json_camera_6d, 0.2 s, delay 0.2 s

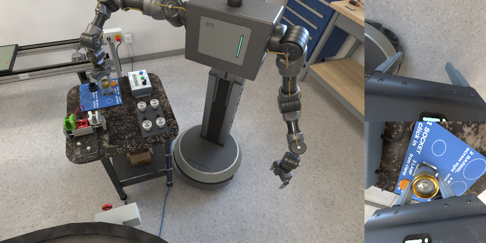R -471 -230 1348, -2 64 77, -55 64 -54, 59. L 563 337 1311, -2 64 77, 20 76 -62, 110. Base. Camera 1730, 2 -64 -77
{"right": {"position": [-0.471, -0.230, 1.348], "rotation": [0.838, 0.429, -0.337, -0.545, 0.640, -0.542], "gripper": 0.059}, "left": {"position": [0.563, 0.337, 1.311], "rotation": [0.979, -0.144, 0.144, 0.203, 0.757, -0.621], "gripper": 0.110}, "base": [0.000, 0.000, 0.000]}

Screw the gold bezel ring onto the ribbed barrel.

{"right": {"position": [-0.473, -0.231, 1.349], "rotation": [0.035, 0.767, -0.640, -0.999, 0.015, -0.036], "gripper": 0.049}, "left": {"position": [0.563, 0.337, 1.311], "rotation": [0.979, -0.145, 0.144, 0.203, 0.757, -0.621], "gripper": 0.110}, "base": [0.000, 0.000, 0.000]}
